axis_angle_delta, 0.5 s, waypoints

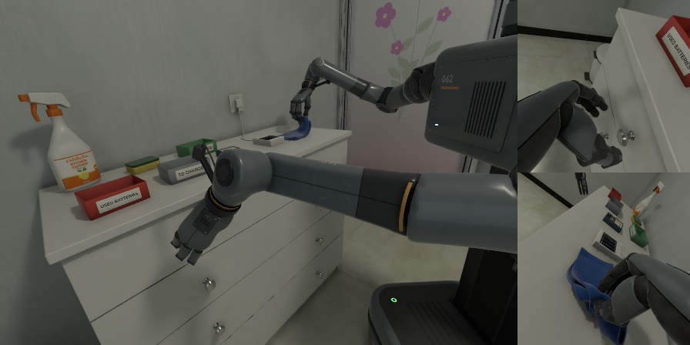R 405 -572 224, -1 0 -100, 79 61 -1, 7, tips 18 37 122, 25 61 124, 6 62 124, -14 58 121. L 744 110 100, 26 -75 -61, -61 -61 50, 64, tips 17 -7 124, 27 -87 125, 6 -87 125, -16 -87 121. Camera 569 549 390, 6 -93 -35, -100 -2 -9

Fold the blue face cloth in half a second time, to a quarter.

right position: 1.6 2.1 0.8; rotation: 0.00 0.01 1.00 20.6; gripper: 0.0; thumb: 0.0 0.7 -0.2; index: 0.0 -0.6 -0.2; middle: 0.0 -0.4 -0.1; ring: 0.0 -0.2 0.0
left position: 0.0 0.0 0.0; rotation: 0.79 0.29 -0.53 0.1; gripper: 6.4; thumb: 0.0 0.1 0.0; index: 0.0 0.0 0.1; ring: 0.0 0.0 0.0
